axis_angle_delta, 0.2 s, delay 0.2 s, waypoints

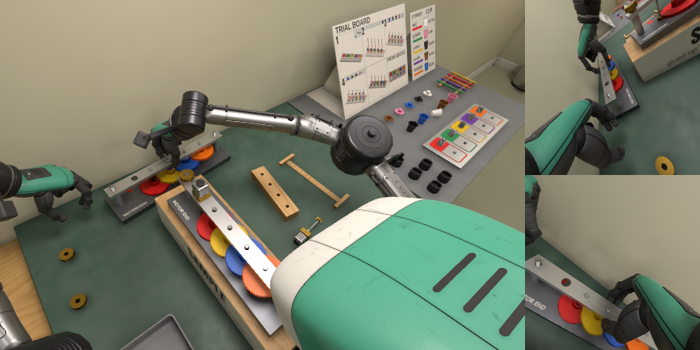R 721 16 78, 0 2 -100, 100 10 0, 24, tips 15 27 124, 24 66 125, 7 66 125, -10 43 56, -22 42 51. L 708 249 69, 0 0 -100, -25 97 0, 33, tips 15 -22 125, 24 -70 125, 7 -71 126, -10 -40 66, -21 -39 59. Base. Camera 201 189 621, 48 -46 -75, -62 -78 8

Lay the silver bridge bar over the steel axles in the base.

right position: 0.0 0.0 -0.2; gripper: 1.0; thumb: 0.4 2.7 -0.9; index: -0.2 -1.3 -0.4; middle: -0.1 -1.3 -0.5; ring: 0.0 0.0 0.0; little: 0.1 -0.1 0.1
left position: -0.1 0.0 0.1; gripper: 3.3; thumb: 0.0 0.0 0.0; middle: 0.0 0.0 0.0; ring: 0.0 -0.1 0.0; little: 0.0 0.0 0.0
base: 0.0 0.0 0.0
